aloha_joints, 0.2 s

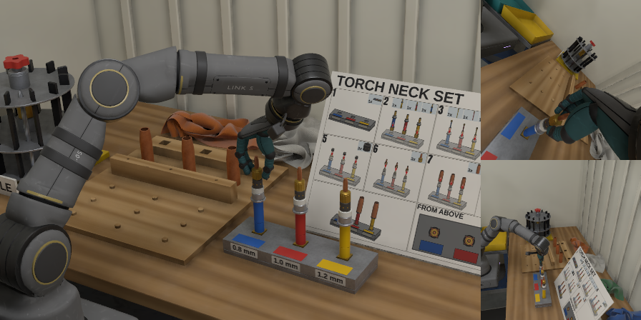R joints 5 38 -46 73 55 104 -128, 455 -161 154, 0 0 -100, 17 98 0, 24, tips 13 21 104, 18 58 105, 4 57 105. Torso joints 469. Base. Camera -610 -789 792, 76 47 -45, 51 -86 -5
[0.094, 0.655, -0.802, 1.266, 0.962, 1.816, -2.238, 0.29, 0.013, 0.021, 0.104, 0.018, 0.058, 0.105, 0.004, 0.057, 0.105, 0.469, 0.000, 0.000, 0.000]

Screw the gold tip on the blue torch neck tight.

[0.093, 0.655, -0.802, 1.267, 0.962, 1.815, -2.237, 0.19, 0.013, 0.026, 0.104, 0.018, 0.053, 0.105, 0.004, 0.053, 0.105, 0.469, 0.000, 0.000, 0.000]
